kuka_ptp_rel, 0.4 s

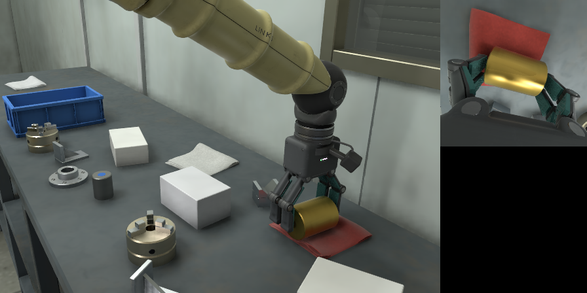R joints 125 40 16 71 -42 -61 -89, 848 -580 833, -1 0 -100, -100 4 1, 98. Torso joints 530. Camera 361 -1016 1219, 53 76 -37, 83 -56 1

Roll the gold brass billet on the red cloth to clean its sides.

PTP_REL {A1 -0.10, A2 0.26, A3 -0.13, A4 -0.34, A5 0.15, A6 -0.10, A7 -0.05}
